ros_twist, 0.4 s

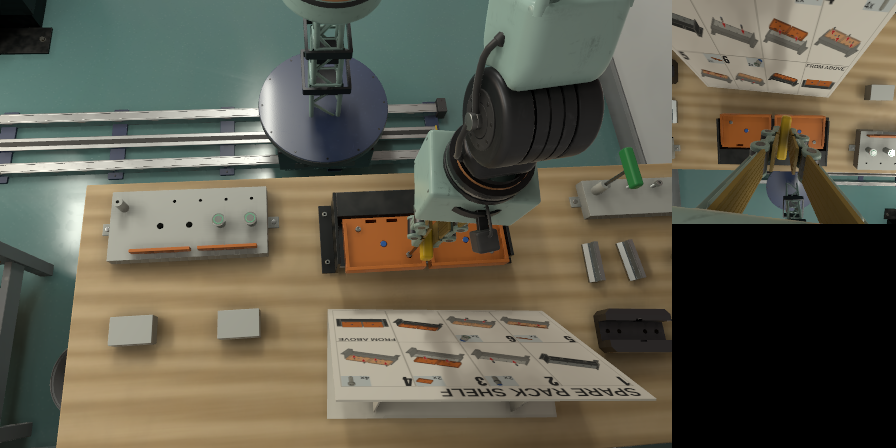R 777 89 209, 0 0 -100, -12 -99 0, 17. Base. Camera 977 -108 871, -32 8 -94, 7 100 6

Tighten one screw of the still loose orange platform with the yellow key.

twist: {linear: {x: 0.002, y: 0.000, z: -0.004}, angular: {x: 0.00, y: 0.00, z: 0.01}}
gripper: {position: 0.000}
cmd_vel: {linear: {x: 0.000, y: 0.000}, angular: {z: 0.000}}
